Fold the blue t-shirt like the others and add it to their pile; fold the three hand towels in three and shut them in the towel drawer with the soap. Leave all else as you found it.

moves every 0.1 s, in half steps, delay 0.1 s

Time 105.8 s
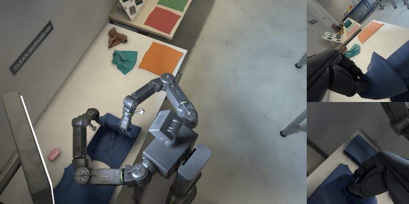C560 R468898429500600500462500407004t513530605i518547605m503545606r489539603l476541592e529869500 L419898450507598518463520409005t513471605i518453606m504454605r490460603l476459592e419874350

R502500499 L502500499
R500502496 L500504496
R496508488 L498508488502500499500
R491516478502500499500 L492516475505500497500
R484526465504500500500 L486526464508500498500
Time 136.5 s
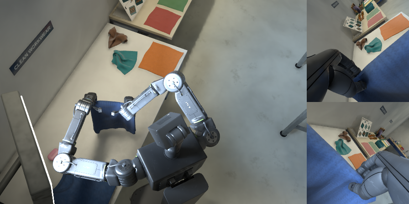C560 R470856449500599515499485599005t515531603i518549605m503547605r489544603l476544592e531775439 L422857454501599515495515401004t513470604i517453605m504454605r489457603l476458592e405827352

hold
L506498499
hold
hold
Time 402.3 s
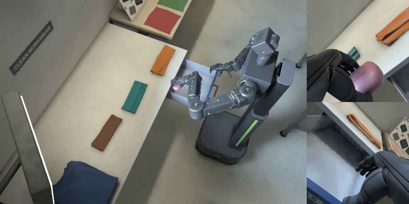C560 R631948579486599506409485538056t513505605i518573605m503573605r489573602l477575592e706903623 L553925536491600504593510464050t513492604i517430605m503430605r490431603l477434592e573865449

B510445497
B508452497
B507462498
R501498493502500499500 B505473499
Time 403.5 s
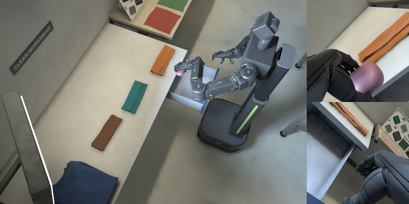C560 R637948607487599506409485539056t513505605i518573605m503573605r489573602l477575592e714904653 L559925565491600504592510463050t513492604i517430605m503430605r490431603l477434592e579865480

hold
R496496502 L506508498
R488494507e497504497 L509520496
R474492511499500498500e488508498 L517542493
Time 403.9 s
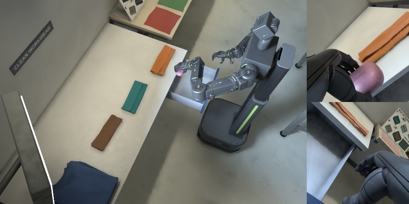C560 R637948607487599506409485539056t513505605i518573605m503573605r489573602l477575592e714904653 L559926565491599504592510463050t513492604i517430605m503430605r490431603l477434592e579865480

R459490515 L521564489
R441486520498498496500 L525584488
R428484525 L525598488
R417480530498498496500 L525602488e513554510
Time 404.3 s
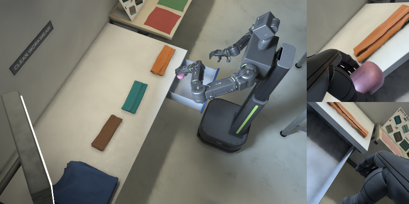C560 R630946609488599506409487539056t513505605i518573605m503573605r489573602l477575592e711905653 L562936563491600504592510463050t513492604i517430605m503430605r490431603l477434592e580870481

R411478532498498496500 L523602488e513552512
R410476533 L518598491e512548514
R408474533497498499500 L508596494e514550518
R407472532 L503592497e515548520
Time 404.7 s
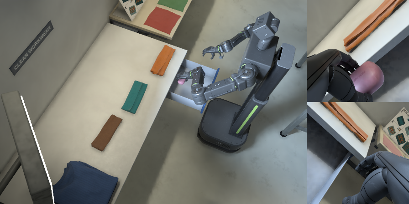C560 R616943615491599505408490538056t513505605i518573605m503573605r489573602l477575592e701907653 L565952562491600504592510463050t513492604i517430605m503430605r490431603l477434592e582878482

R405472532 L500588500501500502500e515548522
R403472531 L500584500e515546522
R399474533500500500500 L501578502502500504500e516544524
R395478534 L499572503e515540526
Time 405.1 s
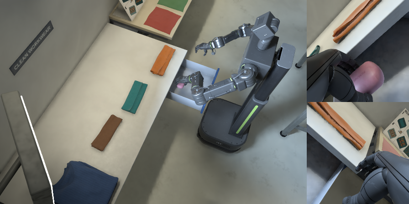C560 R601940620491600504408490538056t513505605i518573605m503573605r489573602l477575592e690907653 L565967562490599504592510463050t513492604i517430605m503430605r490431603l477434592e584886486

R391484534 L497566503
R390490532 L493560505
R389492530 L490552506
R390496526 L488548507
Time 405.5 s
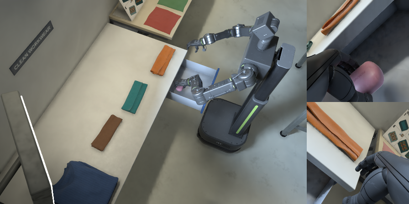C560 R585937625492600504408491538056t513505605i518573605m503573605r489573602l477575592e677907651 L564976563489599504592511463050t513492604i517430605m503430605r490431603l477434592e587892489

R392496522 L483542507
R399498518e420482472 L483536507
R411498515 L483528507
R431498511 L487520505
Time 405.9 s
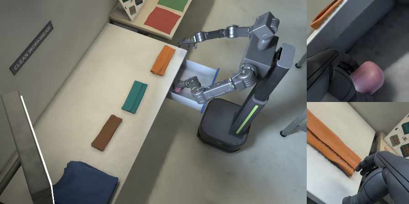C560 R566937629492600503408491538056t513505605i518573605m503573605r489573602l477575592e663906647 L561984564489599504592511463050t513492604i517430605m503430605r490431603l477434592e589896493

R454498504 L492510506
R477498501
L498500501
R497500499
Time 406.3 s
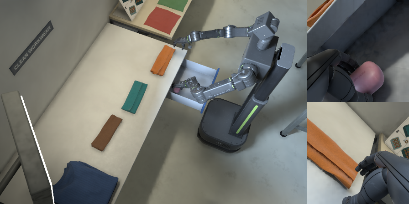C560 R558937630491600503408491538056t513505605i518573605m503573605r489573602l477575592e656904644 L560987565489599505592512463050t513492604i517430605m503430605r490431603l477434592e589897495

hold
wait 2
R502498499
hold
L502500499
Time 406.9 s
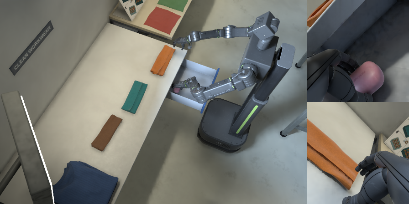C560 R558937630491600504408490538056t513505605i518573605m503573605r489573602l477575592e656904644 L560987565489599505592512463050t513492604i517430605m503430605r490431603l477434592e590898496

L502504499
L503508501
L503510501
L502512499
L504514498501502502500
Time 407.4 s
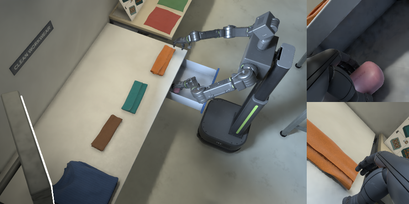C560 R558937630491600504408490538056t513505605i518573605m503573605r489573602l477575592e656904644 L560988565489599505592512463050t513492604i517430605m503430605r490431603l477434592e590898496

L504514498e502506510
L504516498
L504516498500500500500
L502516499
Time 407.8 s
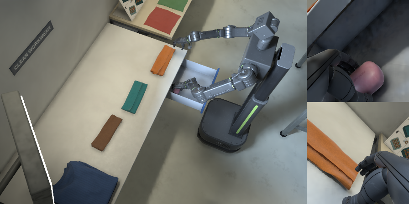C560 R558937630491600504408490538056t513505605i518573605m503573605r489573602l477575592e655904644 L560991565489599505592512462050t513492604i517430605m503430605r490431603l477434592e591900497

L502514499
L502498499
hold
hold
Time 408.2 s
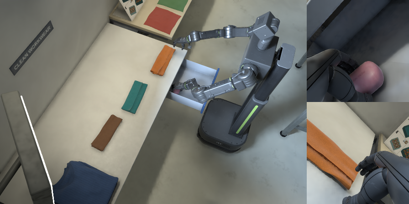C560 R558937630491600504408490538056t513505605i518573605m503573605r489573602l477575592e655904644 L560992565489599505592512462050t512492604i517430605m503430605r490430603l477434592e591900498

hold
hold
hold
Lt500484499i500509500m500503500
Lt500493500i500504500m500501500r500501500
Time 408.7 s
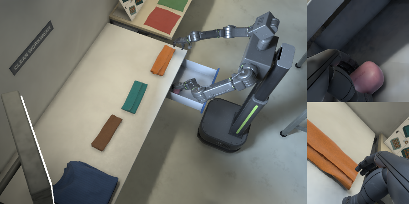C560 R558937630491600504408490538056t513505605i518573605m503573605r489573602l477575592e655904644 L560992565489599505592512462052t512494605i517429605m503429605r490430603l477434592e591900498

Lt500501500i500499500m500499500r500499500
Lt500501500r500499500l500499500
Lt500501500i500498500m500498500r500498500l500497500
Lt500501500i500498500m500498500r500497500l500496500
Lt500504500i500496500m500496500r500495500l500495500
Lt500508500i500493500m500493500r500492500l500491498
Lt500506500l500492498
Lt500503500
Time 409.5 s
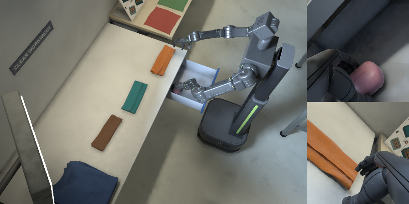C560 R558937630491600504408490538056t513505605i518573605m503573605r489573602l477575592e655904644 L560992565489599505592512462062t512499605i518424605m503424605r490424603l477427592e591900498

hold
Lt500499500l500499500
Ll500499500
Ll500498499
hold
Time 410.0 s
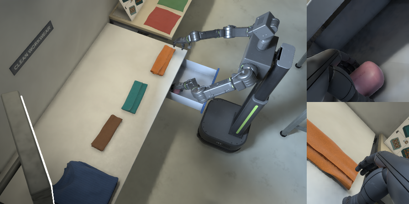C560 R558937630491600504408490538056t513505605i518573605m503573605r489573602l477575592e655904644 L560992565489599505592512462068t512501605i518421605m503421605r490420603l477420590e591900498

hold
L502490499
L502480499
L503458497
